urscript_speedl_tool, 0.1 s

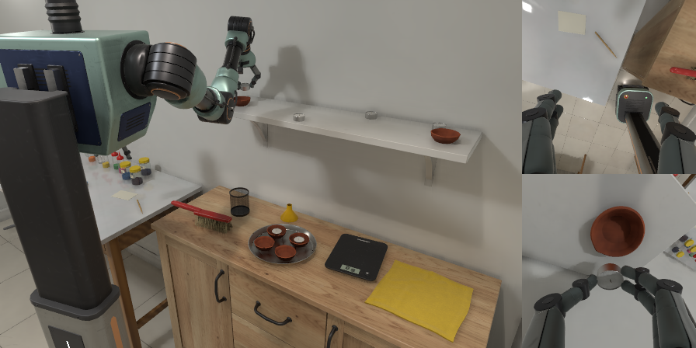R -67 305 1452, 2 89 45, -100 0 5, 32, tips 0 -25 145, 12 25 146, -12 25 146. L -603 561 1409, 0 100 0, 94 0 -33, 126, tips 0 75 145, 12 -74 147, -12 -74 147. Base. Camera 834, -1 43 91, 100 2 0

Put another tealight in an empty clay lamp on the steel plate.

speedl(in_tool([0.089, -0.007, -0.070, -0.24, -0.36, -0.47]), a=5) # right
rq_move(220) # right
set_thumb([0.000, 0.000, 0.000]) # right
set_index([0.000, 0.000, 0.000]) # right
set_middle([0.000, -0.011, 0.000]) # right
speedl(in_tool([0.000, 0.000, 0.000, 0.00, 0.00, 0.00]), a=5) # left
rq_move(0) # left
set_thumb([0.000, 0.000, 0.000]) # left
set_index([0.000, 0.000, 0.000]) # left
set_middle([0.000, 0.000, 0.000]) # left
set_base([0.000, 0.000, 0.00])
